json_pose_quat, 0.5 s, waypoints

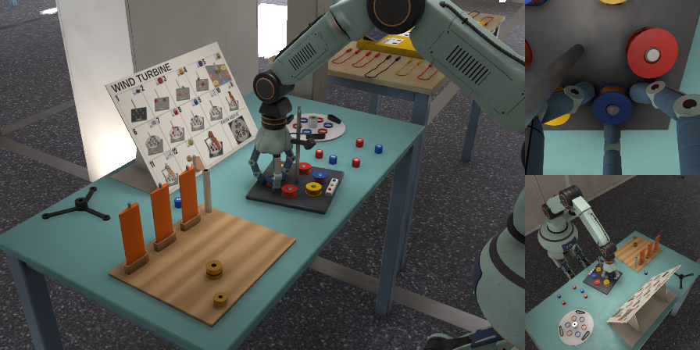R 555 -38 30, 0 0 -100, 35 94 0, 40, tips 0 -29 147, 23 14 147, -24 13 146. Base. Camera -2 970 713, 44 -75 -50, -86 -50 0
{"arm": {"position": [0.555, -0.038, 0.030], "rotation": [0.001, -0.176, -0.984, 0.000], "gripper": 0.040, "thumb": [0.000, -0.029, 0.147], "index": [0.023, 0.014, 0.147], "middle": [-0.024, 0.013, 0.146]}, "base": [0.000, 0.000, 0.000]}

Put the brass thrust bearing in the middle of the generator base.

{"arm": {"position": [0.555, -0.038, 0.036], "gripper": 0.045, "thumb": [0.000, -0.031, 0.147], "index": [0.026, 0.016, 0.147], "middle": [-0.027, 0.015, 0.147]}}
